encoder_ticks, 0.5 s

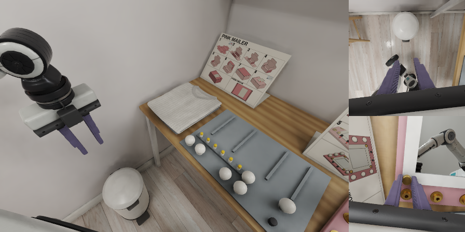R joints 40 79 -56 74 -94 73 131, 389 -598 43, 0 0 -100, -66 75 0, 22. L joints 102 77 -93 133 98 -94 -64, 320 302 224, 0 0 -100, 86 -51 0, 36. Torso joints 376. Base. Camera 148 18 585, 67 16 -73, 23 -97 0
2502,2948,1416,2891,978,2881,3542,22,3205,2928,990,3563,3159,974,1316,36,376,0,0,2048

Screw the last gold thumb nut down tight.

2503,2949,1417,2890,978,2884,3545,36,3205,2928,990,3563,3158,974,1316,36,376,0,0,2048
